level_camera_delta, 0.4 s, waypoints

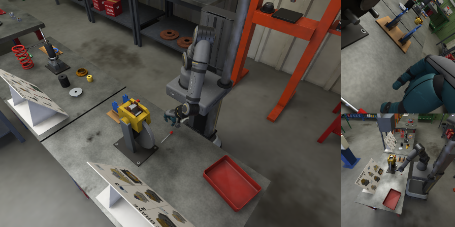R -3 896 749, -5 100 4, -75 -7 66, 15, tips 13 20 105, 13 58 106, 6 37 62. Base. Camera 987, 0 74 67, 100 0 0

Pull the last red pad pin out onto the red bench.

R458349521517500519501t500500500i501500500m500500500
